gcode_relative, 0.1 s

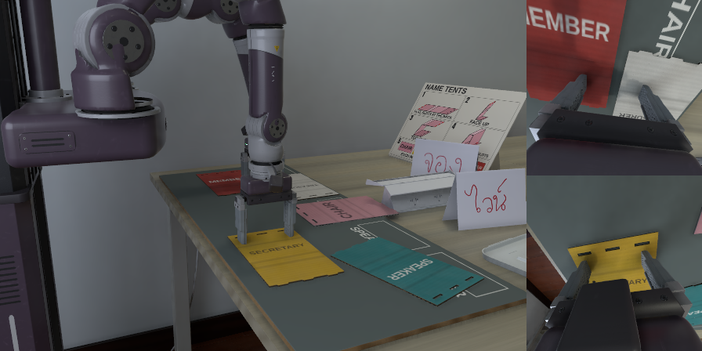R 336 -125 25, 0 0 -100, 100 5 0, 94. L 461 250 25, 0 0 -100, 100 6 0, 94. Base. Camera 29 -977 400, 32 91 -27, 94 -33 0

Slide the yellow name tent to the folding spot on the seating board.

T1 G91 G1 X0.6 Y-0.4 Z-1.6
T2 G91 G1 X0.3 Y-0.2 Z-1.4 A0.0 B0.0 C0.0 S94.0
